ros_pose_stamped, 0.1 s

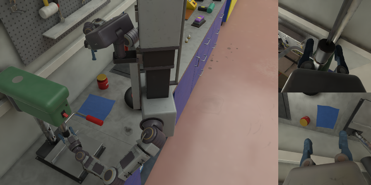R 344 -376 1408, 0 0 -100, 0 100 0, 72. L 525 31 1170, 59 -78 20, 80 60 0, 55. Base. Camera 106 796 2245, -2 -70 -72, -100 6 -4
right_pose: {position: {x: 0.3442, y: -0.3756, z: 1.4077}, orientation: {x: 0.001, y: 1.000, z: 0.000, w: 0.000}}
right_gripper: {position: 0.0720}
left_pose: {position: {x: 0.5254, y: 0.0312, z: 1.1702}, orientation: {x: 0.281, y: 0.565, z: -0.349, w: 0.692}}
left_gripper: {position: 0.0552}
base: {forward: 0.0000, left: 0.0000, turn_left: 0.000}

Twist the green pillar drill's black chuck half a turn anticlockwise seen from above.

right_pose: {position: {x: 0.3441, y: -0.3756, z: 1.4078}, orientation: {x: 0.001, y: 1.000, z: 0.000, w: 0.000}}
left_pose: {position: {x: 0.5244, y: 0.0311, z: 1.1697}, orientation: {x: 0.338, y: 0.533, z: -0.418, w: 0.653}}
base: {forward: -0.0001, left: 0.0001, turn_left: 0.000}
